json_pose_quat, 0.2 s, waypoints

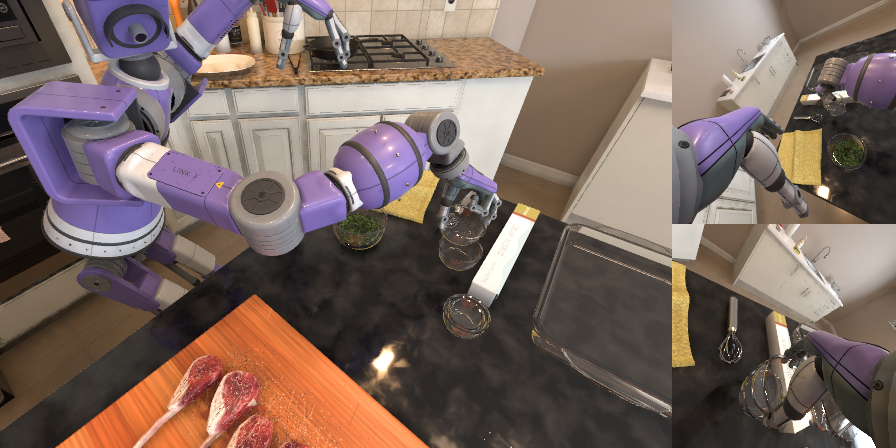R 698 -256 107, 3 -21 -98, 99 15 -1, 79, tips 16 -1 124, 24 92 125, 6 94 126, -10 43 56. L 417 -53 358, 0 0 -100, -100 0 0, 96, tips 15 12 123, 21 -106 124, 4 -106 125, -13 -107 122. Camera 377 -720 553, 10 73 -67, 99 -12 1
{"right": {"position": [0.698, -0.256, 0.107], "rotation": [0.080, 0.646, 0.755, -0.073], "gripper": 0.079, "thumb": [0.016, -0.001, 0.124], "index": [0.024, 0.092, 0.125], "middle": [0.006, 0.094, 0.126], "ring": [-0.010, 0.043, 0.056]}, "left": {"position": [0.417, -0.053, 0.358], "rotation": [0.000, -0.707, 0.707, 0.000], "gripper": 0.096, "thumb": [0.015, 0.012, 0.123], "index": [0.021, -0.106, 0.124], "middle": [0.004, -0.106, 0.125], "ring": [-0.013, -0.107, 0.122]}}

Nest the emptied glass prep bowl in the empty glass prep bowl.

{"right": {"position": [0.707, -0.264, 0.096], "rotation": [0.132, 0.634, 0.754, -0.110], "gripper": 0.064, "thumb": [0.016, 0.020, 0.125], "index": [0.023, 0.080, 0.125], "middle": [0.006, 0.084, 0.124]}}
